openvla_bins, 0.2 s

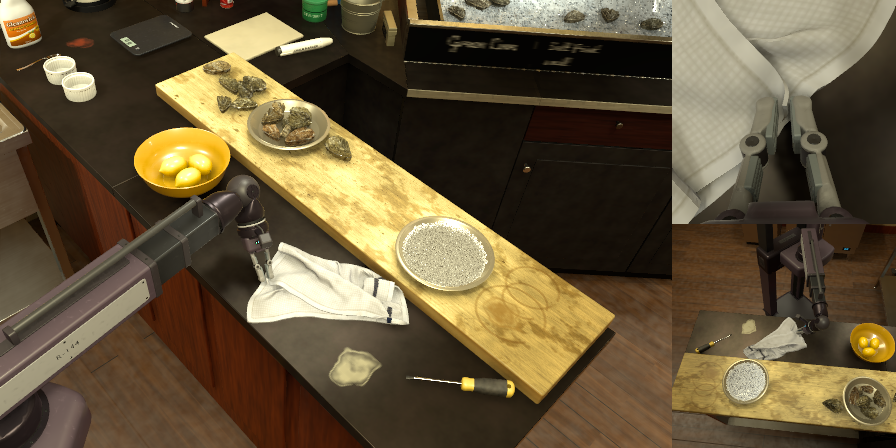R -158 114 1424, 22 94 25, -88 30 -36, 8. Camera 1093, 6 -69 -72

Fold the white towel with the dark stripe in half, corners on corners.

130 127 129 129 129 128 18
